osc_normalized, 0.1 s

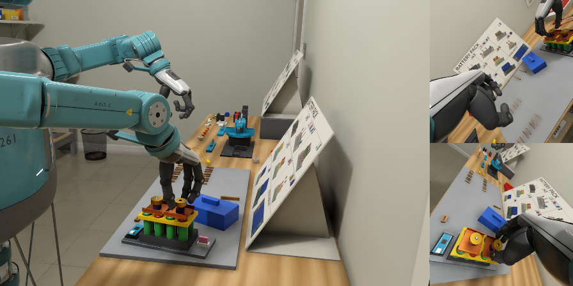R 530 -70 114, -1 -1 -100, 50 87 -1, 29, tips 15 25 124, 24 69 125, 6 69 125. L 436 266 198, -1 0 -100, -97 25 1, 12, tips 18 -28 107, 18 -66 108, 6 -44 74. Camera 700 -760 442, -14 95 -28, 99 15 2

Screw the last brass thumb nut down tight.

[0.002, 0.003, 0.001, 0.004, 0.002, 0.244, 0.43, 0.005, 0.014, 0.000, 0.000, 0.000, 0.000, 0.000, 0.000, 0.000, 0.000, 0.000, 0.000, 0.000, 0.000, 0.000, 0.76, 0.000, 0.000, 0.000, 0.000, 0.000, 0.000, 0.000, 0.000, 0.000]
